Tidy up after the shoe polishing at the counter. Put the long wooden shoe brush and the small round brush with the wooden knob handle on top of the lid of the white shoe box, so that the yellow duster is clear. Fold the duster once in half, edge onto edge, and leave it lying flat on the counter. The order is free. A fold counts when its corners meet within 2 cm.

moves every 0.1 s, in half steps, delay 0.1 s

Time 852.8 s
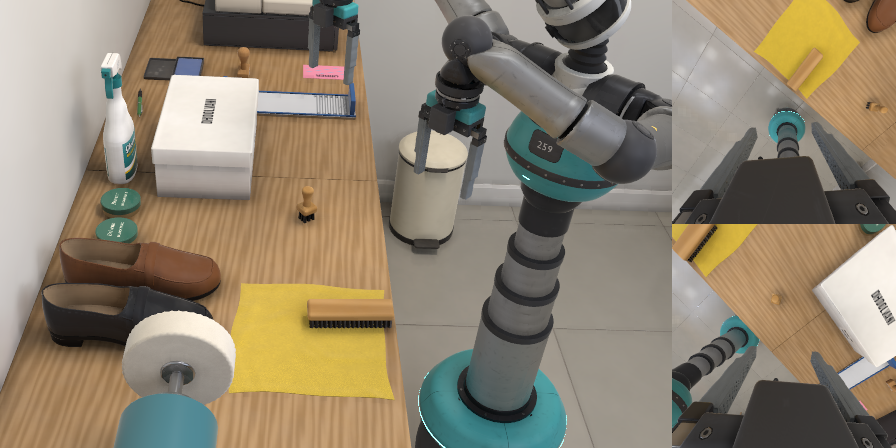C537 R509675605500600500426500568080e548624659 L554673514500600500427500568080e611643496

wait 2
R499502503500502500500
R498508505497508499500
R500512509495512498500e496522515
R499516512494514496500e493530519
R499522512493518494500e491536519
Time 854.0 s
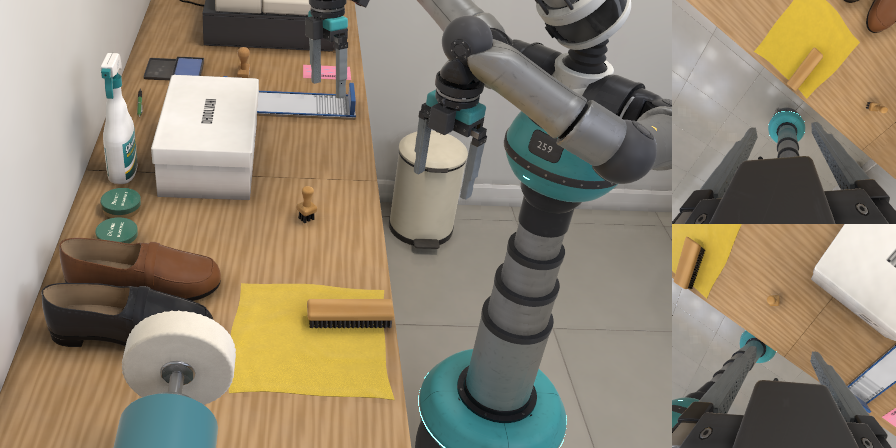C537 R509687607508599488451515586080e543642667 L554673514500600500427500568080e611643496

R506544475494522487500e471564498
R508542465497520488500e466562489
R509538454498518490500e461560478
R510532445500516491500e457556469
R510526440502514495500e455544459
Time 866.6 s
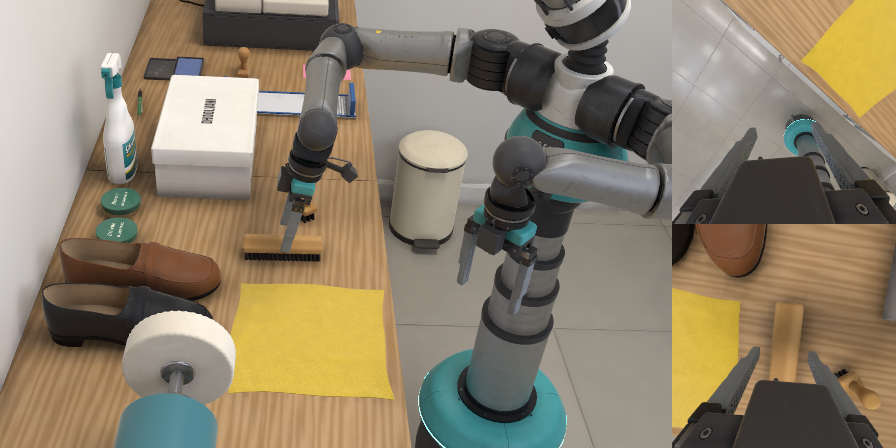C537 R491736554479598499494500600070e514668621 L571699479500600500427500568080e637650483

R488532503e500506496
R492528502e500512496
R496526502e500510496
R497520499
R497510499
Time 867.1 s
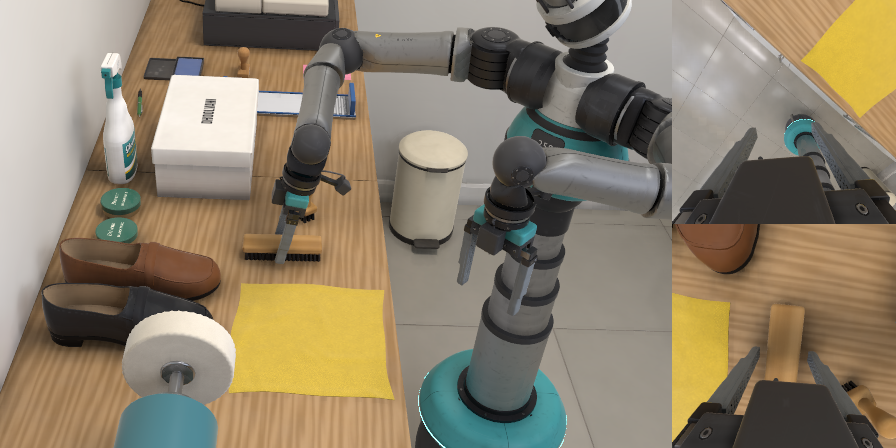C537 R489743554479598499494500600070e514670620 L571699479500600500427500568080e637649483

hold
hold
R500500500500502500460
hold
hold
hold
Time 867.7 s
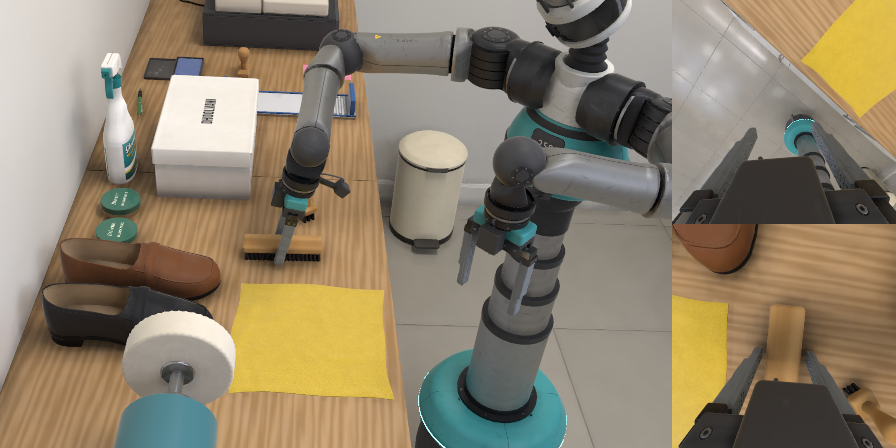C537 R489744554479598499495500600058e514670619 L571699479500600500427500568080e637649483

hold
hold
R500496500
R502478499
R500456500
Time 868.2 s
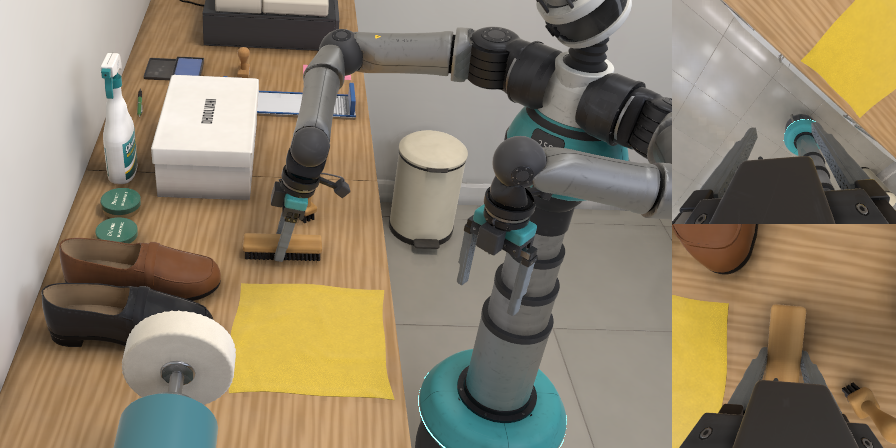C537 R489743554479598499495500600044e514670619 L571699479500600500427500568080e637649483

R492438510
R481424522
R473422537
R467430544
R471446538
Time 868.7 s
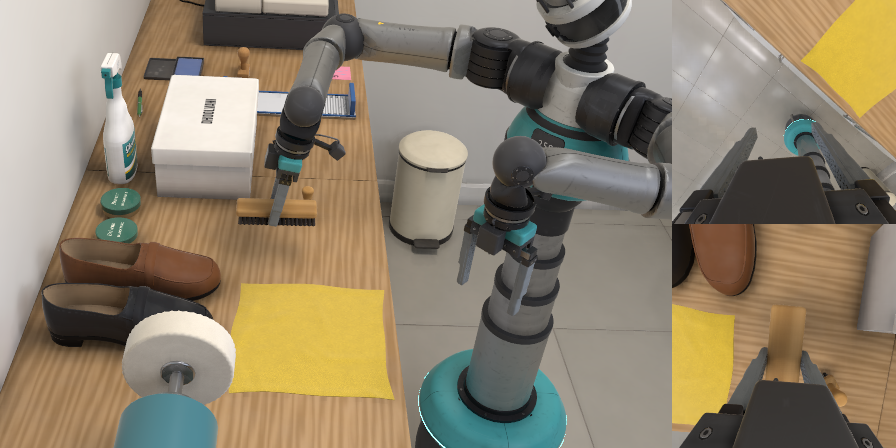C537 R485724560479598499494500600044e514665625 L571699479500600500427500568080e637649483

R479462525
R489480514
R497494503
hold
hold
R482484519
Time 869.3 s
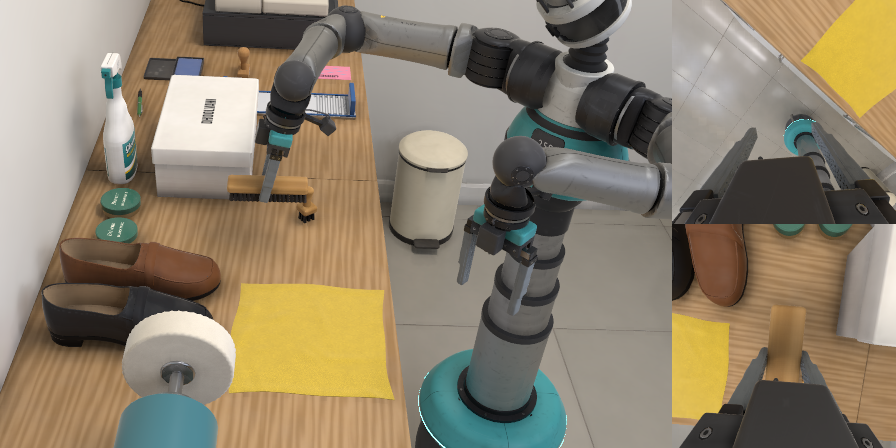C537 R481717565479598499494500600044e515662629 L571699479500600500427500568080e637649483

R464466541
R451454560
R442454571
R437458578
R437468582e513488527
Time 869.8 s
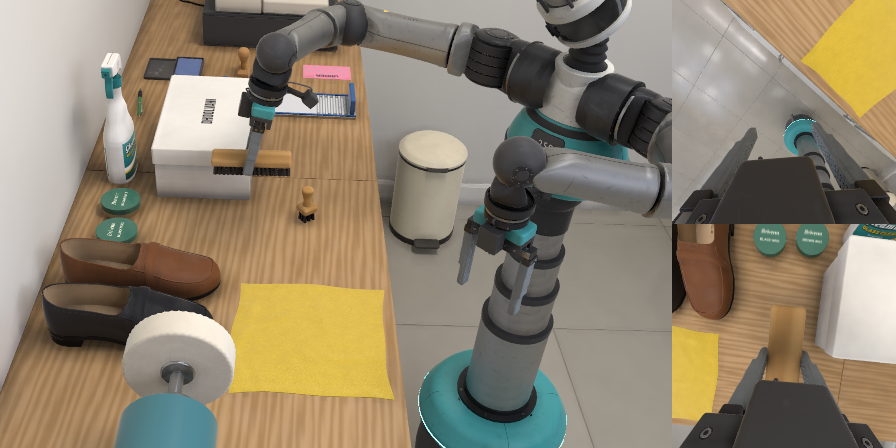C537 R470709577480598499494500600044e517661635 L571699479500600500427500568080e637649483

R435484583
R434496581
R438504580501500502500
R444512574
R460526552
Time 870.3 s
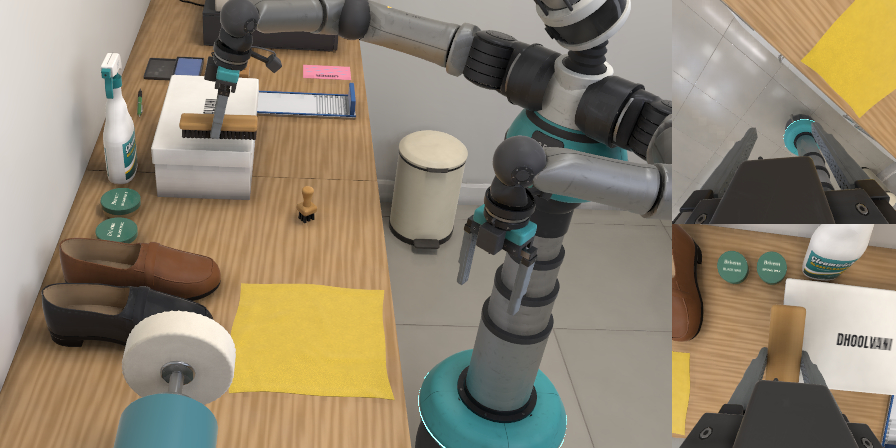C537 R453705599480598499494500600044e519660639 L571698479500600500427500568080e637650483

R477538526
R491536509
R497528503500500500524
R500514500
hold
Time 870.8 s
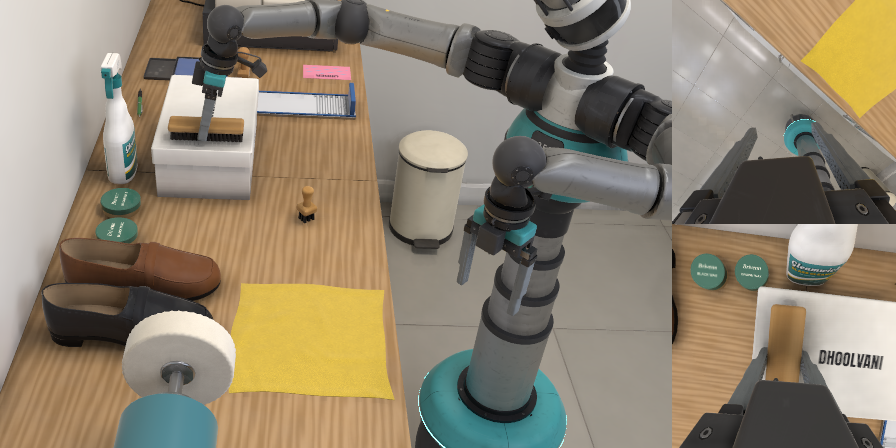C537 R447713607479598499494500600047e518662639 L571699479500600500427500568080e637650483

hold
hold
hold
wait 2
R504472498
R512446497500500500488
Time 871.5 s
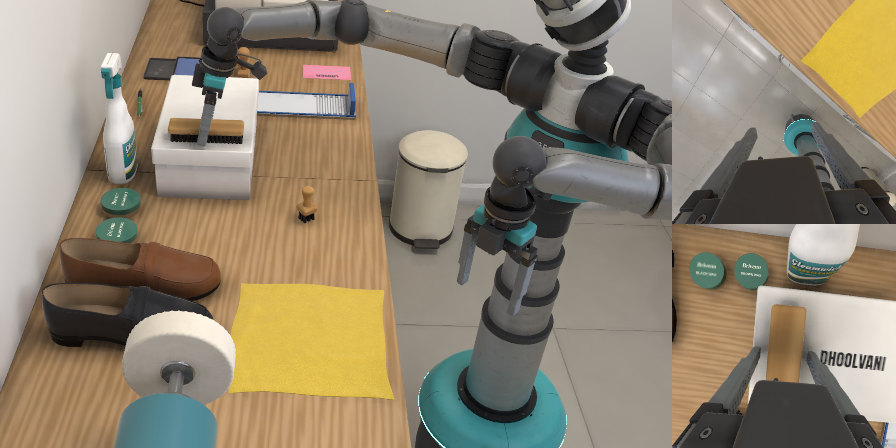C537 R447714607479598499494500600068e518662639 L571699479500600500427500568080e637650483

R532434487500498500500
R551436481
R571462472500496500500
R588490466
R595506462499496498500
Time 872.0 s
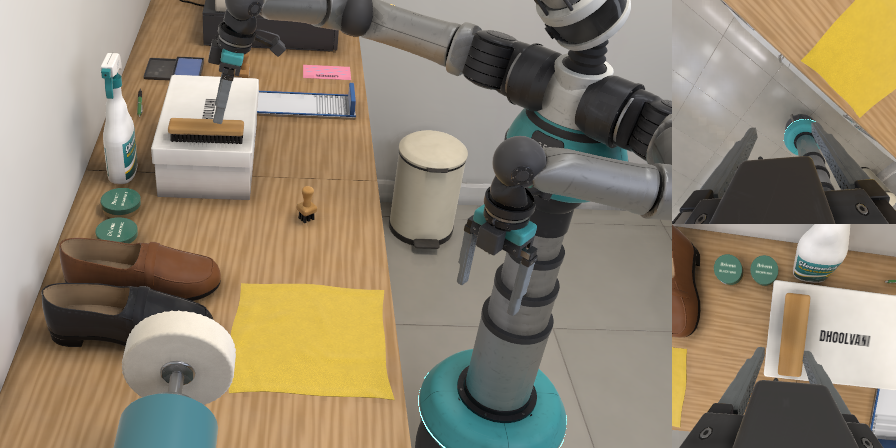C537 R457699603479598498492500600056e521660644 L571699479500600500427500568080e637650483

R594516461499496498500
R592532460501496497500
R587544460501496497500
R582554462499496498500
R581558465499496498500
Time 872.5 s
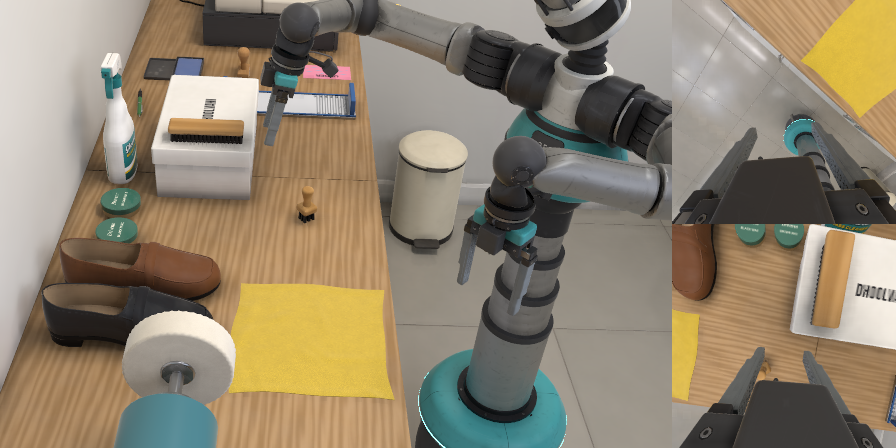C537 R485706591478598498488499599056e525663653 L571699479500600500427500568080e637650483

R579558466499494498500e503502501
R569558468e500502496
R544556480499496498500e499504494
R517548490
R505528496
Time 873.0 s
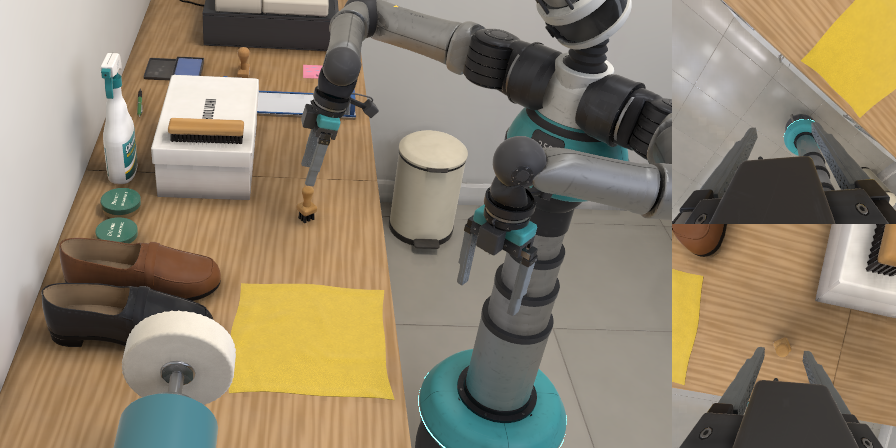C537 R501721584479598497485500599056e525664652 L571699479500600500427500568080e637650483

R502510499
hold
hold
R494516501
R490532502
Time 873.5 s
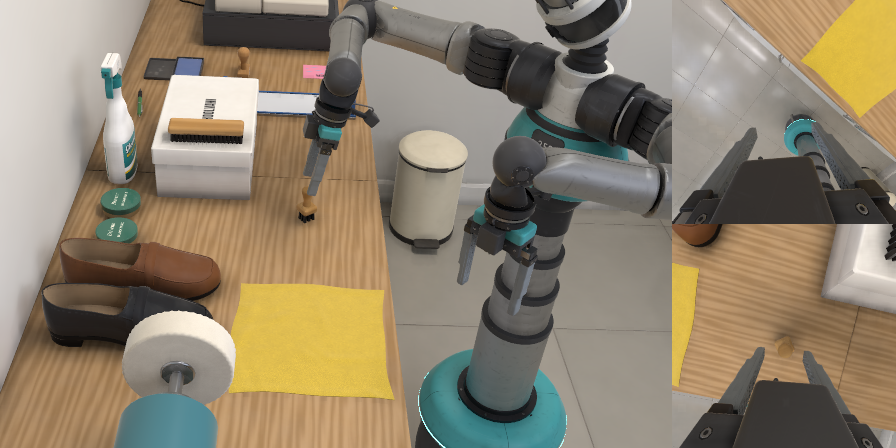C537 R501726583479598497484500599056e525665652 L571699479500600500427500568080e637650483

R491536504
R493532503
R496526502
R498520501
R500512500
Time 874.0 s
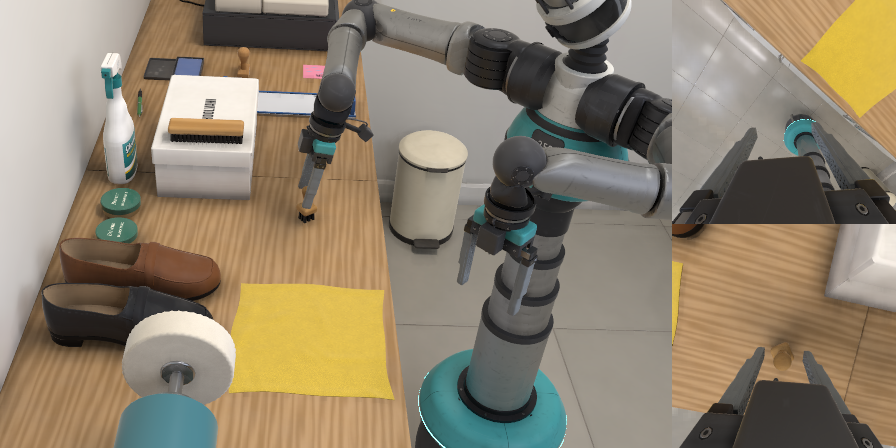C537 R500733584479598497484500599056e525666652 L571699479500600500427500568080e637650483

R500504500
hold
R500500500500500500460
R500500500500500500460
R500500500500500500460
R500500500500500500465
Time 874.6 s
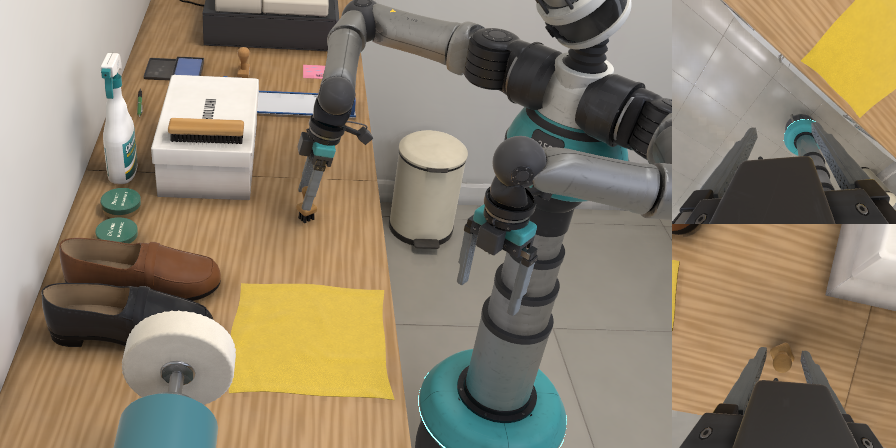C537 R500734584479598497484500599045e525666652 L571699479500600500427500568080e637650483

hold
hold
hold
hold
R500496500
R498480501
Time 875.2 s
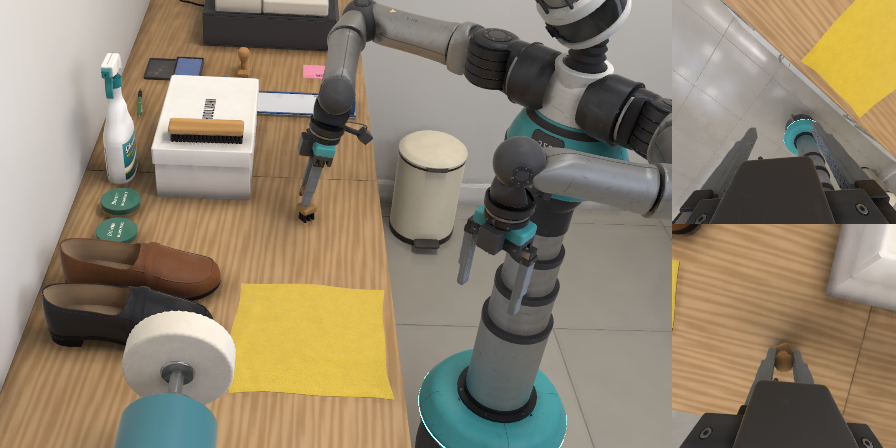C537 R500734584479598497484500599023e525666652 L571699479500600500427500568080e637650483

R496458502
R492438510
R483424521
R471424533
R466430540
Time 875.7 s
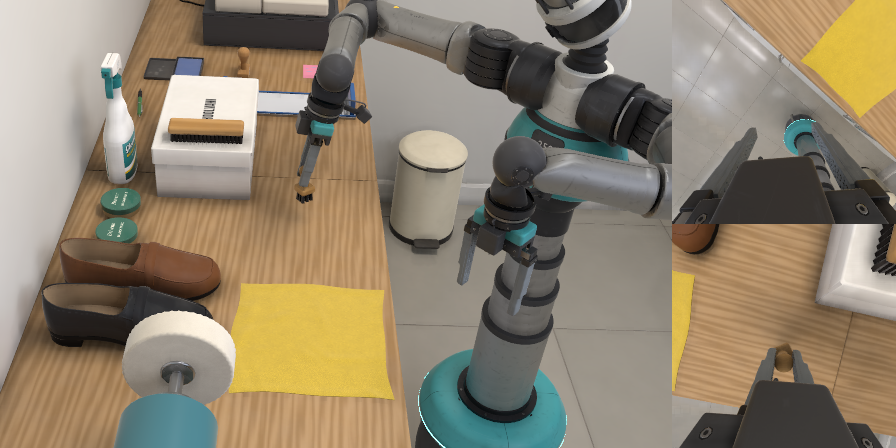C537 R497721587479598497484500599023e526665654 L571699479500600500427500568080e637650483

R470444536
R479460525
R486480513
hold
hold
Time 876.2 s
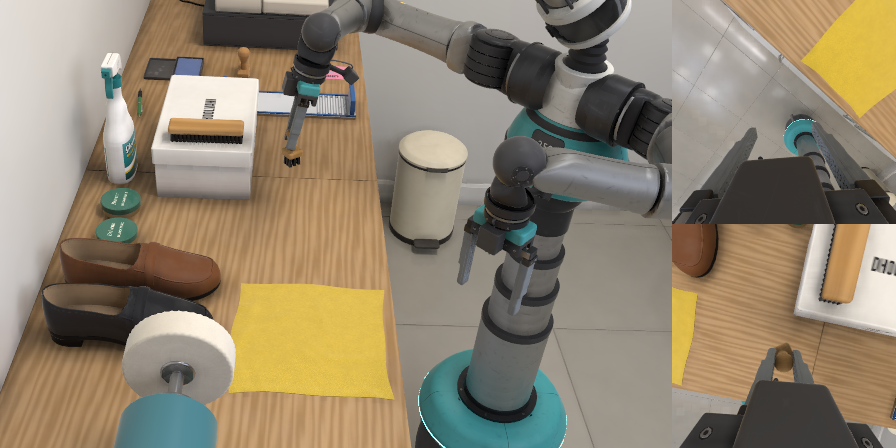C537 R491708595479598497484500599023e528664657 L571699479500600500427500568080e637650483

hold
R496484520
R490468540
R481458559
R473454570
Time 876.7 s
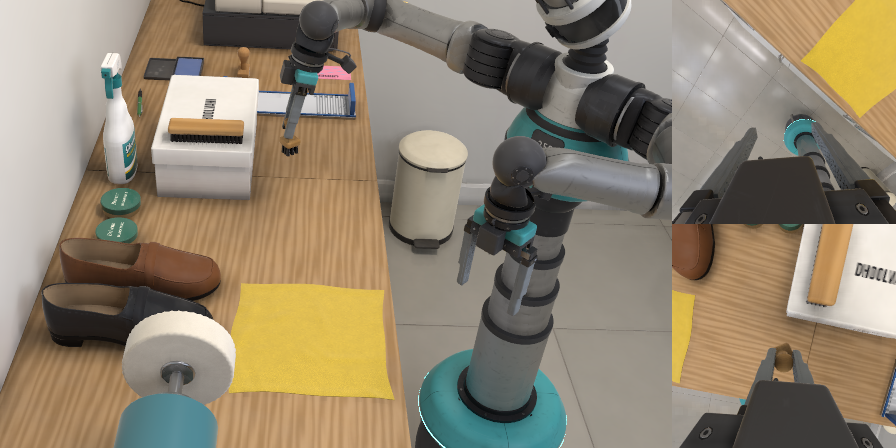C537 R489704600479598497484500599023e530664660 L571699479500600500427500568080e637650483

R460460571
R446468569
R435480563
R428492558
R423500553
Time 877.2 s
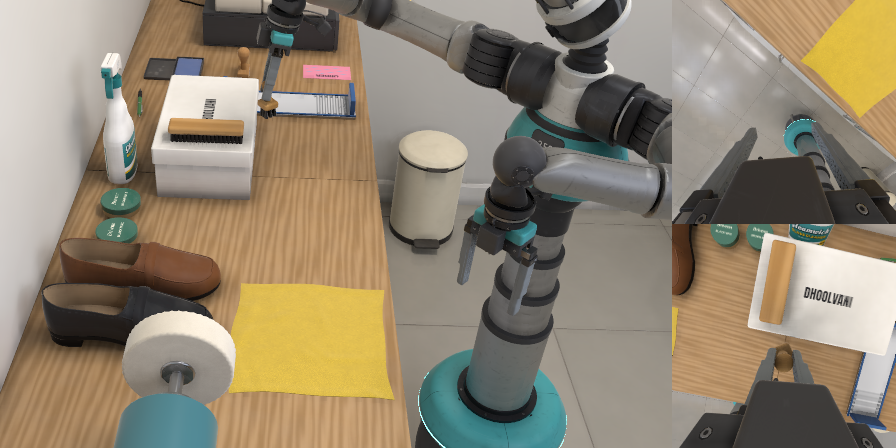C537 R475695619480598496484501599023e533664663 L571699479500600500427500568080e637650483

R422506551
R427512547
R435518541
R457530527
R481536511
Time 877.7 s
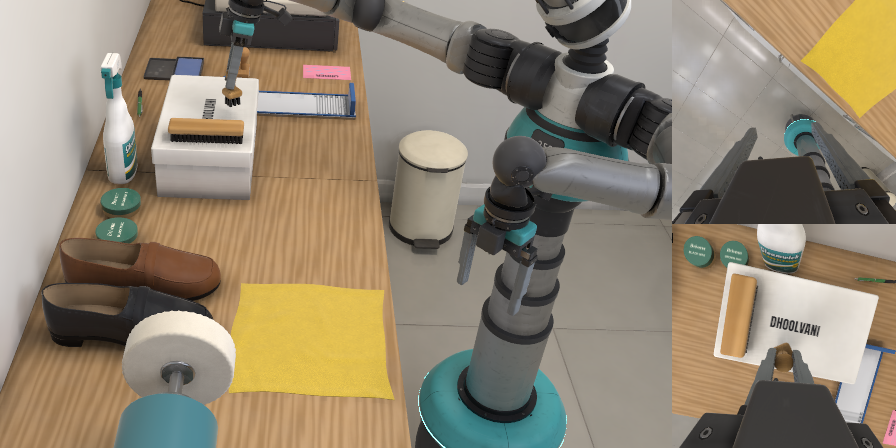C537 R456698632480598496484501599023e528662657 L571699479500600500427500568080e637650483

R495532503
R500524500500500500529
R500512500
R500504500
hold
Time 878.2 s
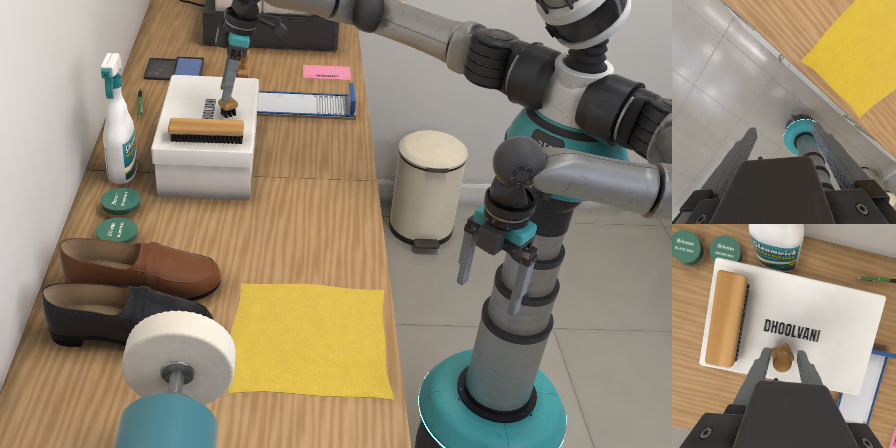C537 R455704633480598497484500599043e528663657 L571699479500600500427500568080e637650483

hold
hold
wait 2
R504470500500498500500 L493508499498496501460
R510440498500494500474 L485514496498492501460
R526438481502488499500 L482516495496490502460
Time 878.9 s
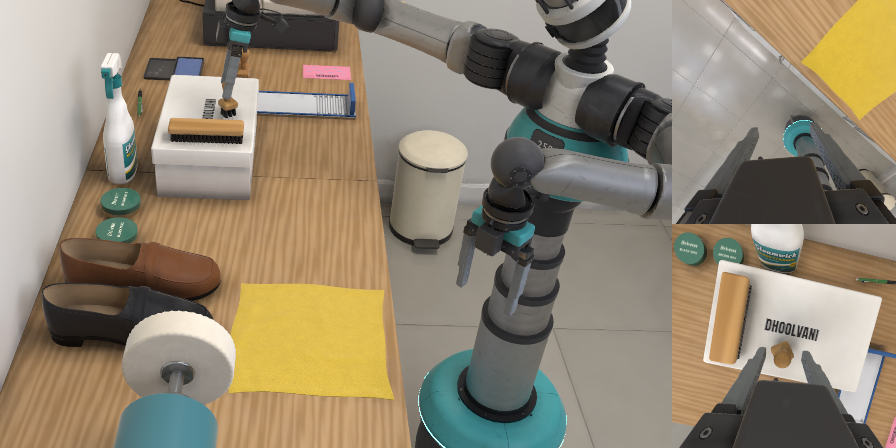C537 R456700633480598496483500599052e528663657 L570700479500600499425500566070e637650483

R545452464504482498500 L480516496496490502460
R561482447504476498500 L478520495496488502500
R573512435503472497500 L472526493495484503500
R579526428504472494500 L471528494495484503500
R578528426504472494500 L471526494495484503500
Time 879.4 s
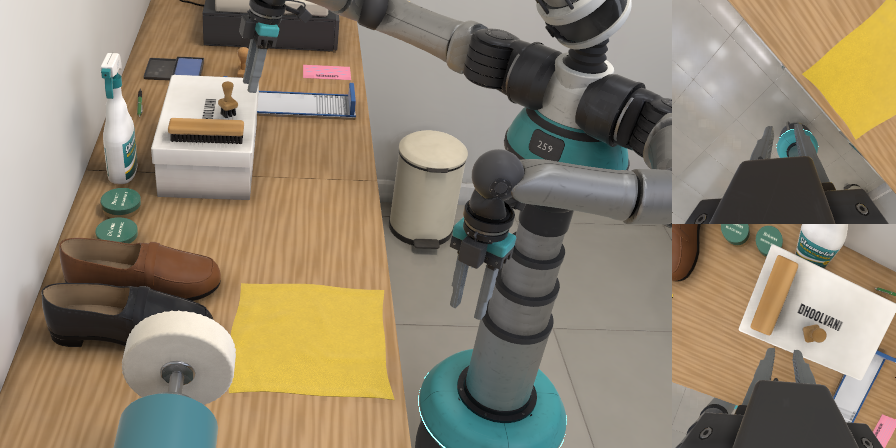C537 R471694620482598495463497593026e530662660 L563705477499600496418501557026e632652484

R576528425502470495500 L471528494495484503500
R574530426502470495500 L471528494495484503500
R575532423502470495500 L471526494495484503500
R574532422503470497500 L470526496495484503500
R573534420503470497500 L471526496495484503500
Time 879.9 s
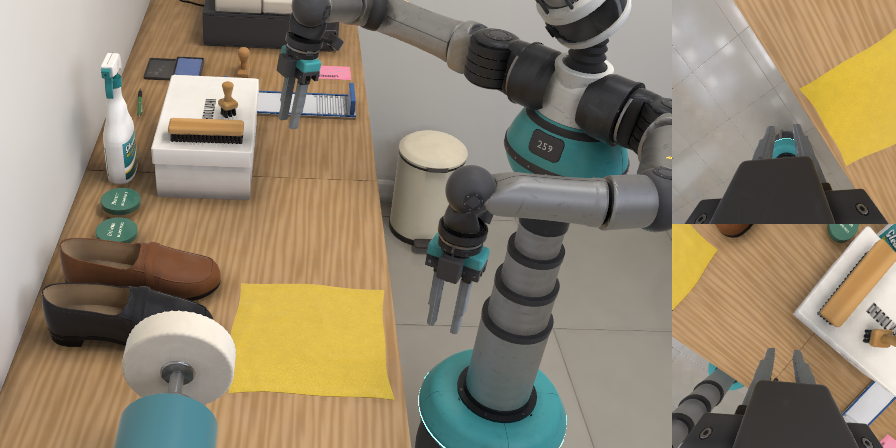C537 R492702599486599495439496579026e530663660 L555713475498600491410502543026e625655486

R570534419502470495500 L471526494495484503500
R566532419504470494500 L472526493495484503500
R562530416503470497500 L474524492496484502500
R557534414503470497500 L472524493495484503500
R551536415503470497500 L471526496495484503500
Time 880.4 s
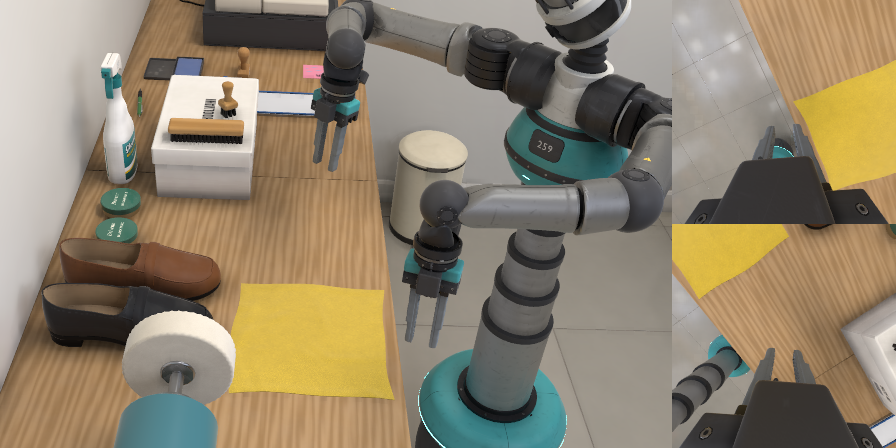C537 R510711576491599495419495558026e522664647 L547720473498599486404502528026e617658489

R550536413503470497500 L471528496495486503500
R551534410503472497500 L472528493495486503500
R548534409503472497500e480490404 L477528493495484503500
R548534409503470497500e489486399 L480528496495484503500
R546534410503470497500 L482528495495484503500
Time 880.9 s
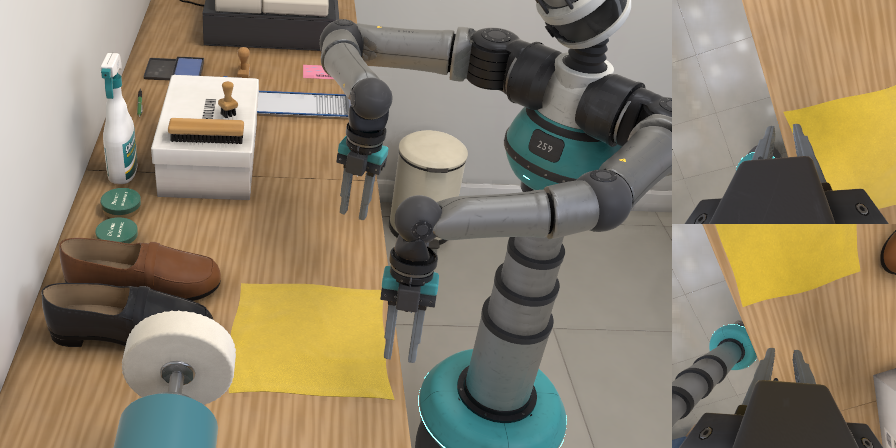C537 R524720552495600497406496533026e514666622 L540728472499598481401501513026e608663494

R547538412503470497500 L484530494496484502500
R545538411501470497500 L488524497496488502500
R544542418503472497500 L494520501496492502500
R531548444503476497500 L498518501496492502500
R513548472501480497500 L496518502496492502500
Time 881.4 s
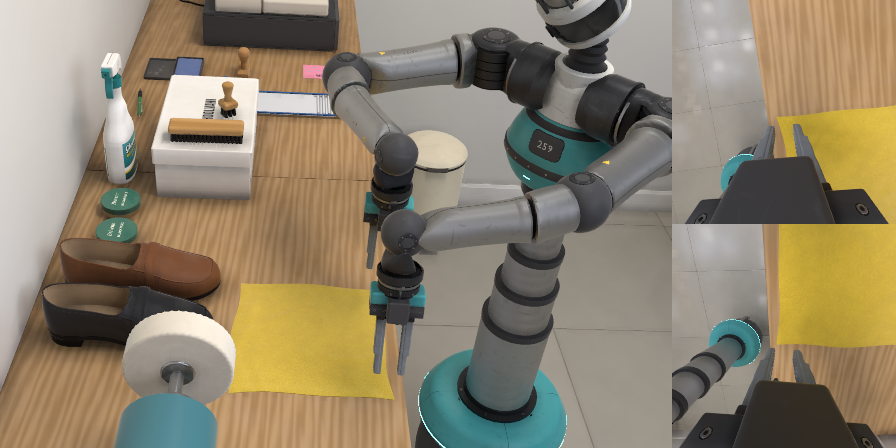C537 R537732528499600500400499505026e516670595 L537735471500597477400500501026e603667499

R503530492 L496510502
hold
R500500500498500501500
hold
R498502501 L500504500
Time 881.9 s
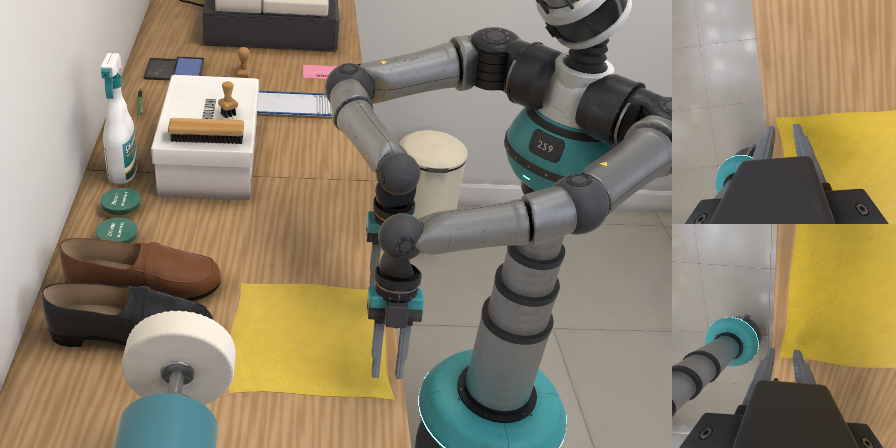C537 R538737526500600500400500499026e518674591 L537736471500597476400499499026e602668499

R495518504 L503520497
R493536510 L506536493
R493536510e499510507 L506534495
R496526506 L504526498
R499520503 L503520501
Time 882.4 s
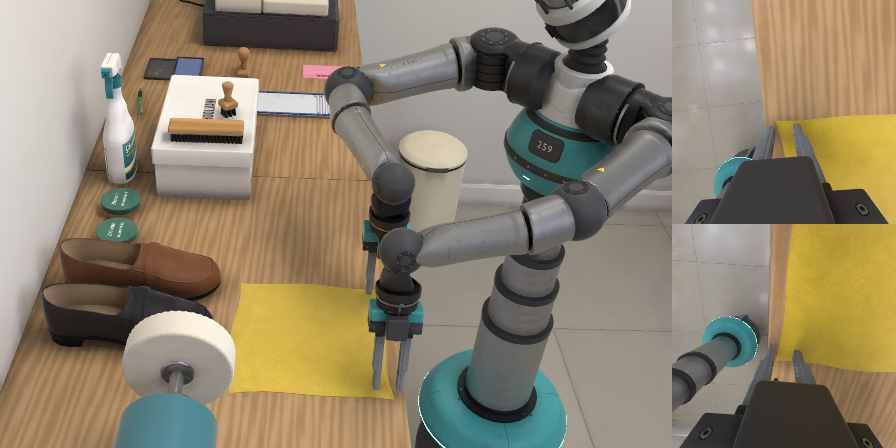C537 R536744528500600500400500499026e518676592 L538743470500597476400500499026e603672499

R500516500 L501516502
R499510498 L500510500
hold
hold
R500508500500498500474 L500506500501500497474
hold
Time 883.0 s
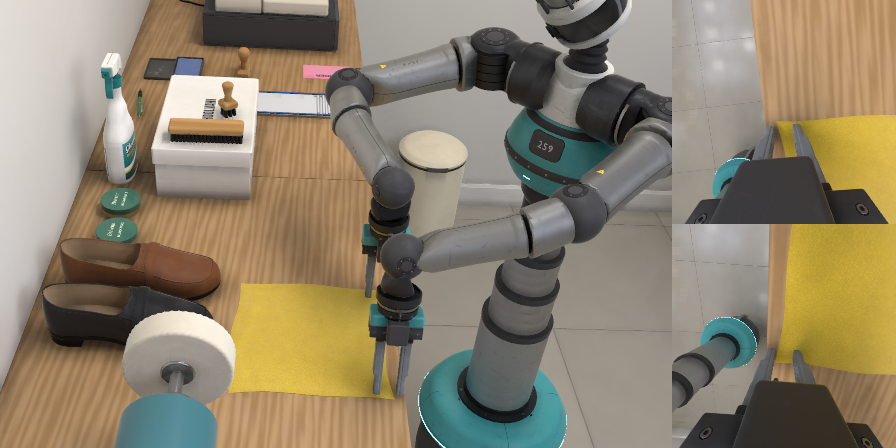C537 R536745528500600500400500499026e518677592 L538745470499597475400499499026e603673500

R500508500
R503508501501500497500
hold
hold
R503504501 L502502499
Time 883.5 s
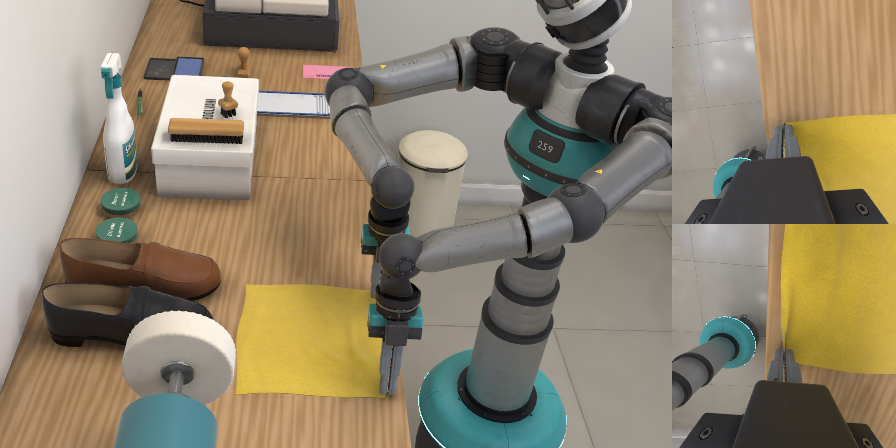C537 R536745528499600500400499498002e518677592 L538745470500597476400500499002e602673500

R502484504 L503482501
R501458506 L502458504
R500434513 L500436513500498500500
R501422522 L498426525
R497418528 L498418534
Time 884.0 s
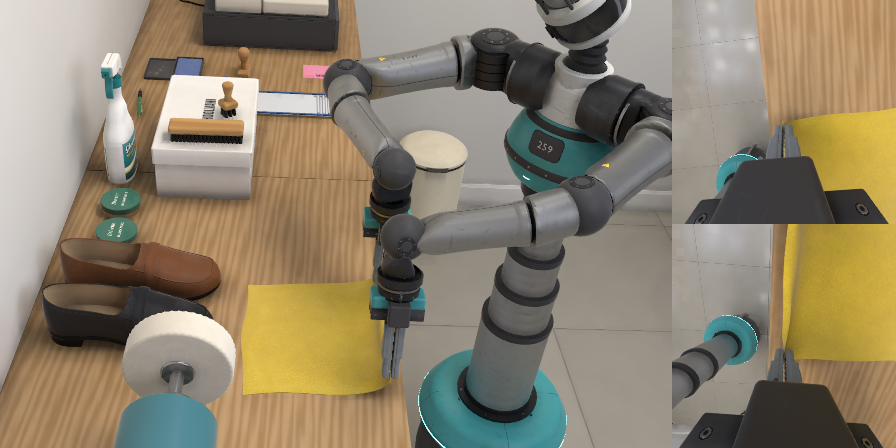C537 R536732531500600499400500498002e516672596 L538733473500597476400500498002e604666498

R495416533502498499500 L498414538
R495414537e493454532 L496414539500498500500e503474501
R497414541 L494414540e494450511
R494416540 L495416537
R494418540500498500500 L494414538
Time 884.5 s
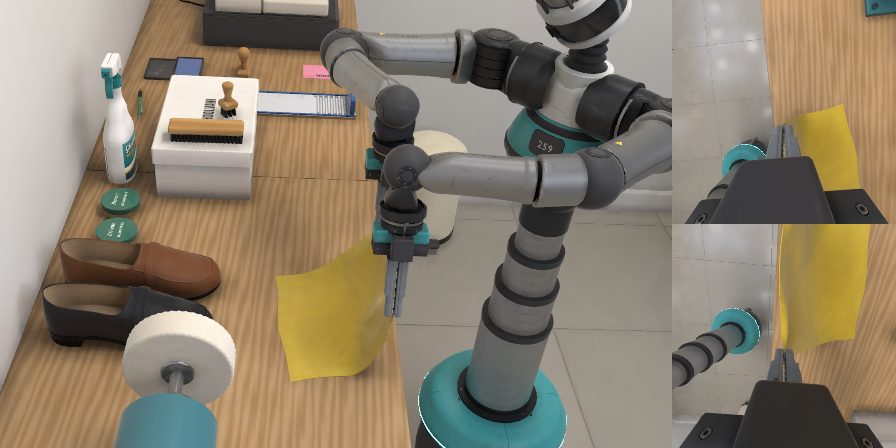C537 R535711540500600500400500497002e514662603 L537711483500597475400500497002e604656498

R494418538 L494414540502498499500
R492416539502498499500e504454531 L495412542
R493414541e510436535 L495414542
R494416538e515432537 L496416539500498500500
R495430531e516444530 L498430534
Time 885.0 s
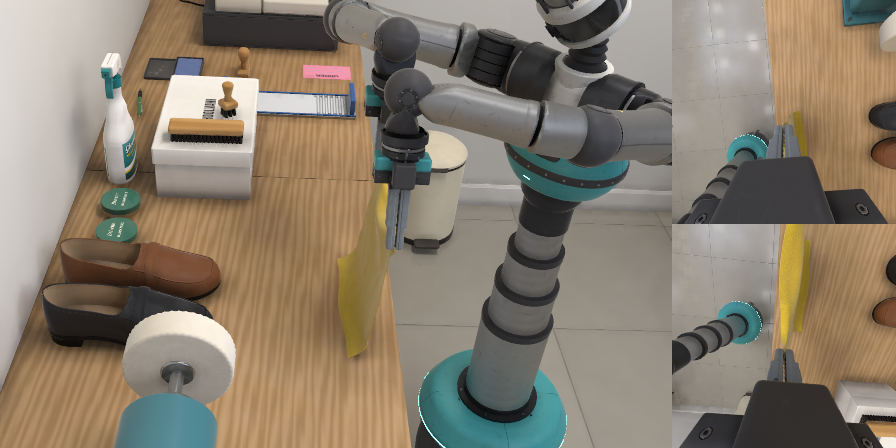C537 R533688551500600500400500496002e515650612 L535687494501597476400500496002e602642505

R498448523e513462523 L498448525
R499472512e507480510 L497472512
R499492503500498500500
hold
hold
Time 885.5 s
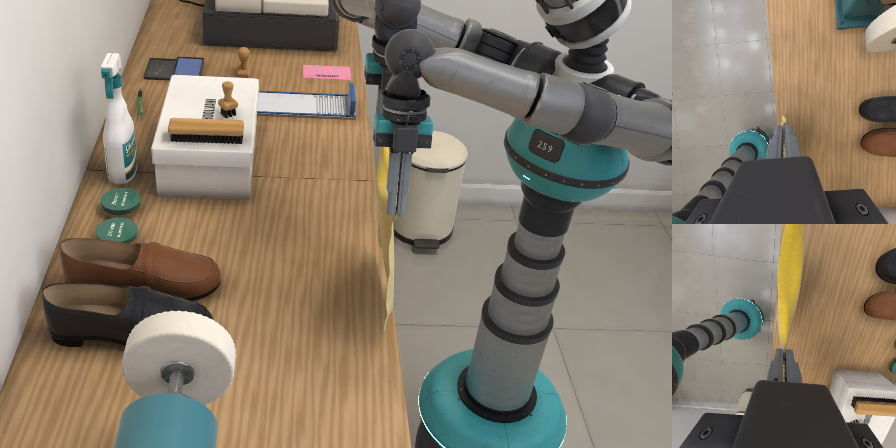C537 R532678555500600500400500495002e518641617 L535677499501597476400500496002e599637511

hold
hold
hold
hold
hold
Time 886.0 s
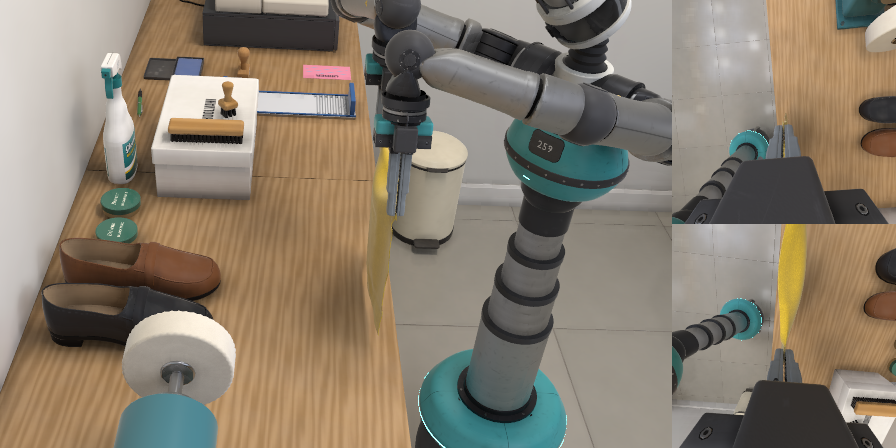C537 R532678555500600500400500495002e518641617 L535677499501597476400500496002e600637511

hold
hold
hold
hold
hold
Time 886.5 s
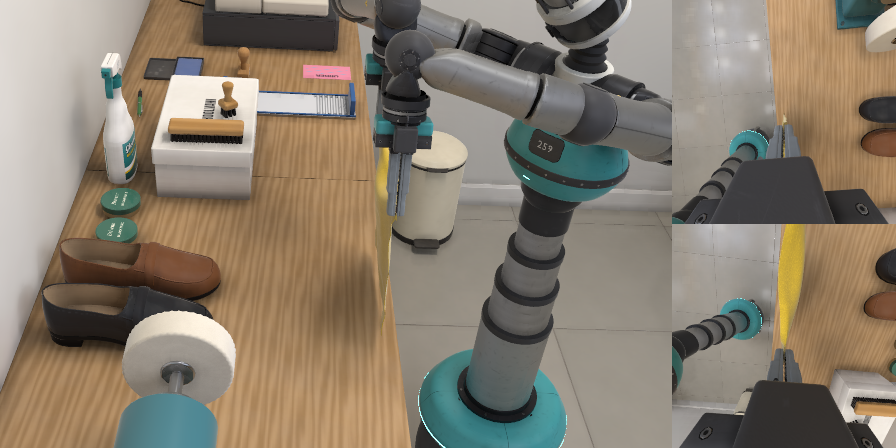C537 R532678555500600500400500495002e518641617 L535678499501597476400500496002e600637511

hold
hold
hold
hold
hold
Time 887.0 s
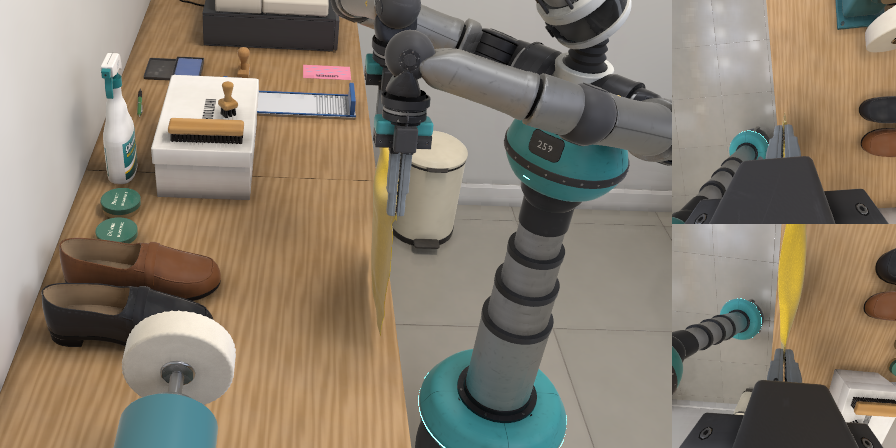C537 R532678555500600500400500495002e518641617 L535678499501597476400500496002e600637511

hold
hold
hold
hold
hold
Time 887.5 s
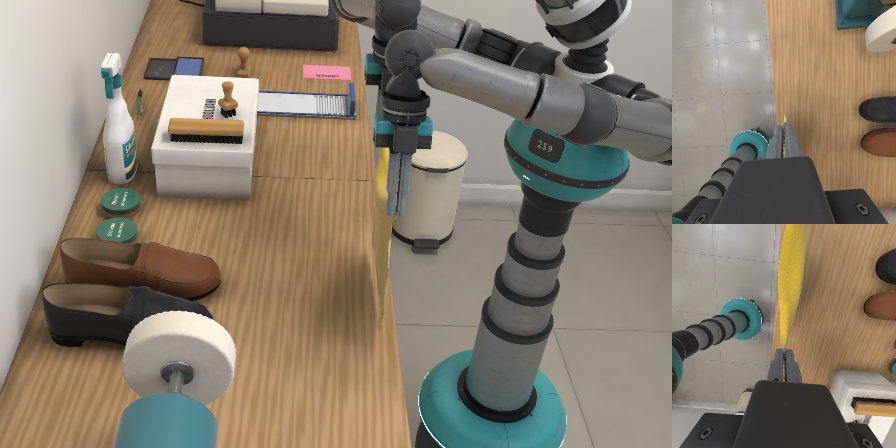C537 R532678555500600500400500495002e518641617 L535678499501597476400500496002e600637511

hold
hold
hold
hold
hold
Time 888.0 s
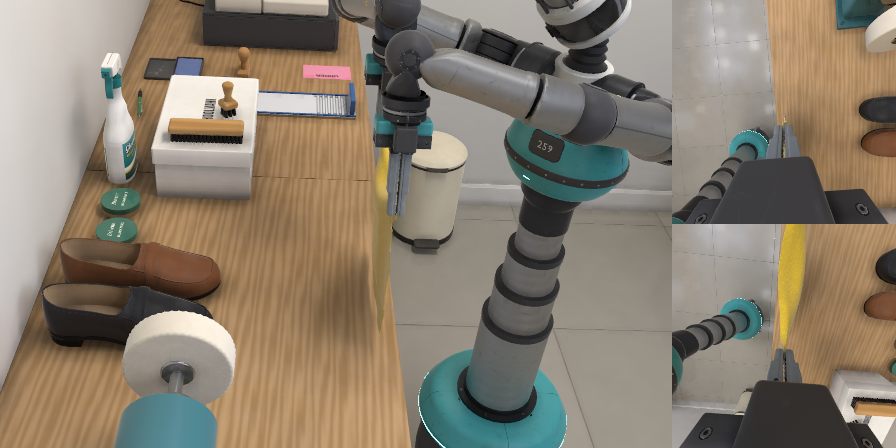C537 R532678555500600500400500495002e518641617 L535678499501597476400500496002e600637511

hold
hold
hold
hold
hold
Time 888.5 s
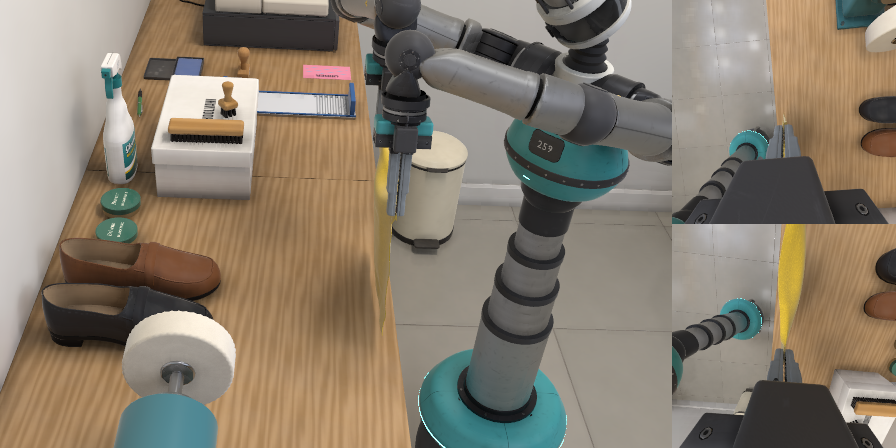C537 R532678555500600500400500495002e518641617 L535678499501597476400500496002e600637511

hold
hold
hold
R482510499 L484510499
R464522499 L465522496
R455530499501500502500 L457532498499500503500
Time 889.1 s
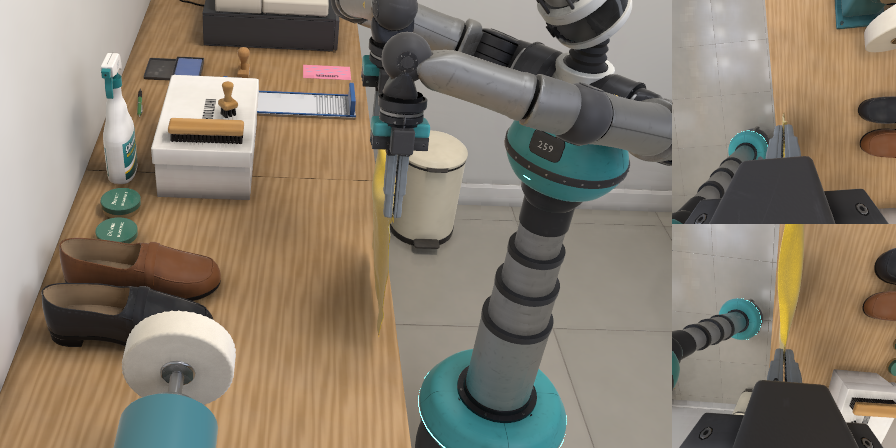C537 R530680555500600500400500495002e518641617 L533679498501597476400500496002e598637512

R455536499501500506500 L457536498498500505500
R457540498499500512500 L456540496499500512500
R455546499498500519500 L454546497499500518500
R454550497499500521500 L454550497499500521500
R458552495499500521500 L456552496499500521500
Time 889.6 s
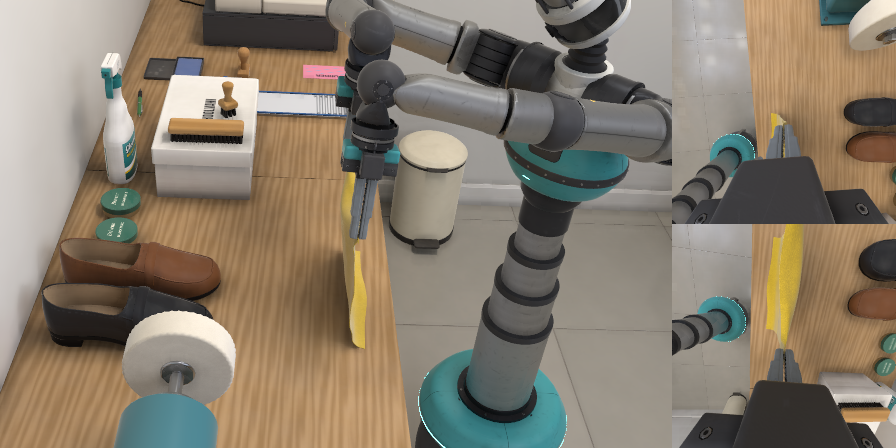C537 R517691554490599499401490495002e516647620 L520690498491597475401490495002e592644518

R457550498499500521500 L454552497499500521500
R455550499499500521500e498514510 L453552498499500522500
R455550499499500521500 L453552498499500522500
R458548500499500521500 L454550497499500521500
R462544500499500518500 L460544499499502518500
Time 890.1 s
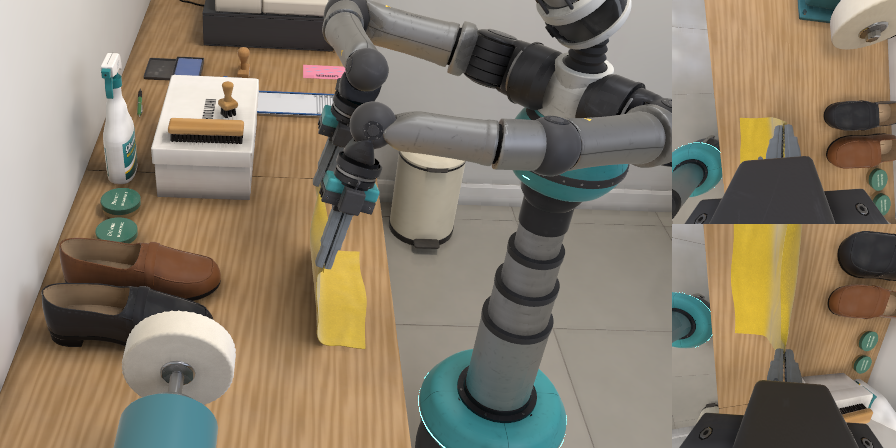C537 R504707554469595498405469495002e515653622 L507706497471592474405469495002e591655514

R467534500500500515500 L469536499500500515500
R482518499500500509500 L483520497500500509500
L496506500
hold
R500500500
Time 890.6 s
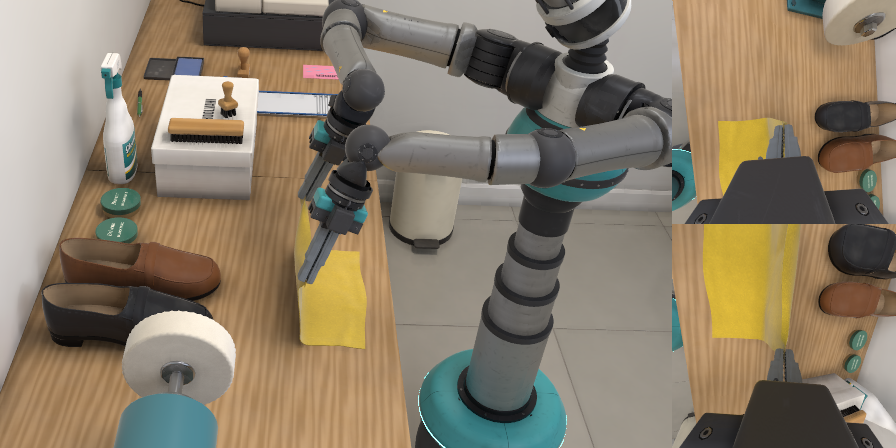C537 R500711554463593498407463495002e515655622 L502711497465590474407463496002e591658514

L499500498
hold
hold
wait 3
R501504502 L501504502
R507522501 L506522504
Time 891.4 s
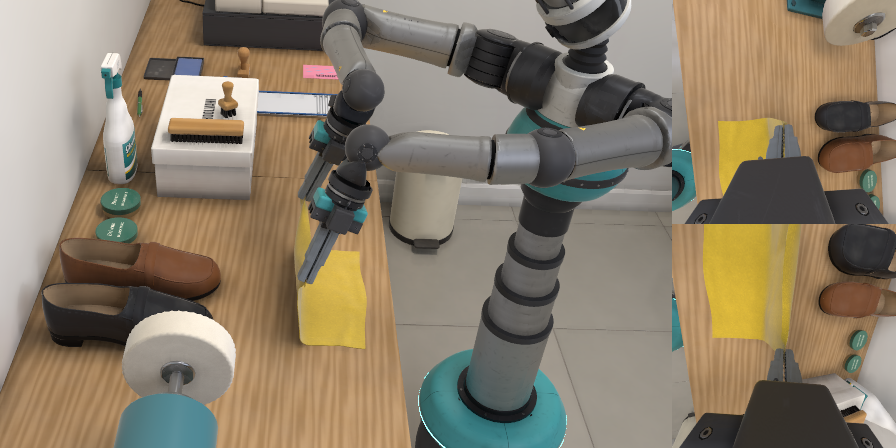C537 R500711554463593498407463495002e515655622 L502711497465590474407463496002e591658514

R519544502499500498500 L515542504
R538550500500502491500 L530552504500500491500
R552548502501502482500 L546550503501502479500
R556546503500500476500 L554546503502502477500
R556546503500502476500 L558546502501502478500
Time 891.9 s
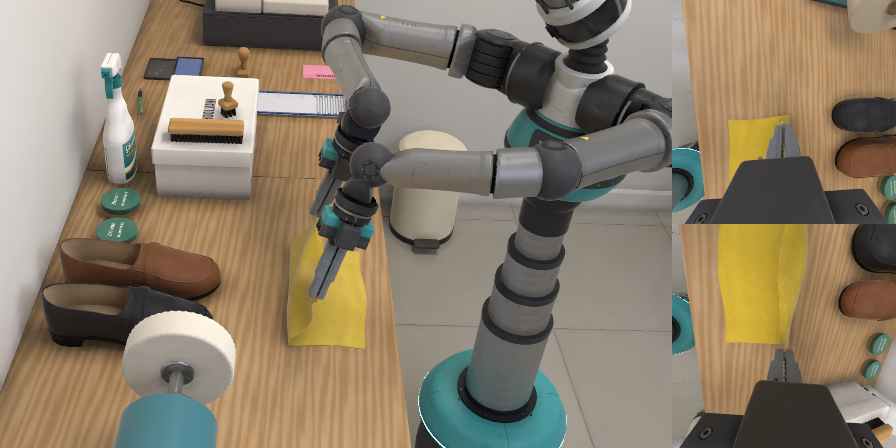C537 R509723554471596499404471496002e514660621 L510723498473593475404472497002e594662509

R551548501501502478500e498512496 L553546500501502478500
R543550502501500478500e499512498 L546548499501500478500
R537548503501502478500 L538550500501500478500
R532546503501502479500 L529548502501500479500
R524536500500500487500 L522538501500502485500
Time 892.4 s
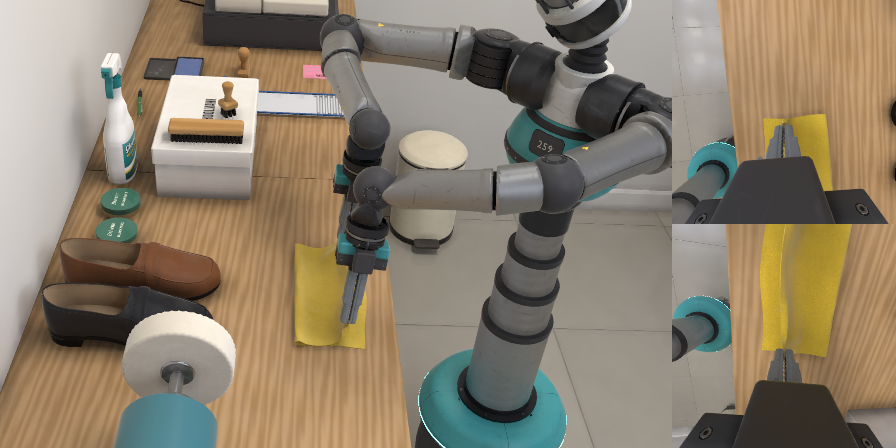C537 R520735555490600500400490497002e514664620 L522735498491597476401490497002e594666509

R515530500500500491500 L513528500500502491500
R508526498499500494500 L508524498499500494500
R504522500499500494500 L504520500499500494500
R503512501 L502512499
R500504500 L502504499
